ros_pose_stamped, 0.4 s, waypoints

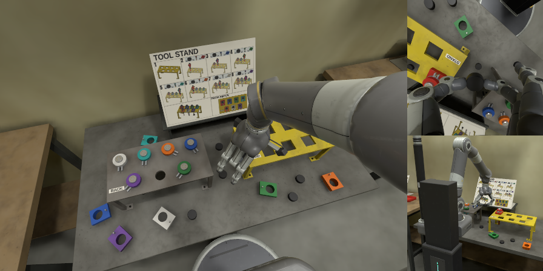R 473 -65 247, 0 0 -100, -52 86 0, 32, tips 0 -29 158, 30 94 176, 0 26 160, -30 95 176. Base. Camera 222 151 839, 52 -14 -84, -27 -96 0
pose: {position: {x: 0.4729, y: -0.0652, z: 0.2467}, orientation: {x: -0.268, y: 0.963, z: 0.000, w: 0.002}}
gripper: {position: 0.0322}
thumb: {thumb_x: 0.0000, thumb_y: -0.0290, thumb_z: 0.1577}
index: {index_x: 0.0303, index_y: 0.0940, index_z: 0.1760}
middle: {middle_x: 0.0000, middle_y: 0.0265, middle_z: 0.1597}
ring: {ring_x: -0.0303, ring_y: 0.0950, ring_z: 0.1765}
base: {forward: 0.0000, left: 0.0000, turn_left: 0.000}

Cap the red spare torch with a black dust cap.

pose: {position: {x: 0.5880, y: -0.1441, z: 0.2356}, orientation: {x: -0.205, y: 0.979, z: -0.006, w: 0.000}}
gripper: {position: 0.0179}
thumb: {thumb_x: 0.0000, thumb_y: -0.0234, thumb_z: 0.1558}
index: {index_x: 0.0303, index_y: 0.0940, index_z: 0.1759}
middle: {middle_x: 0.0000, middle_y: 0.0183, middle_z: 0.1566}
ring: {ring_x: -0.0303, ring_y: 0.0947, ring_z: 0.1766}
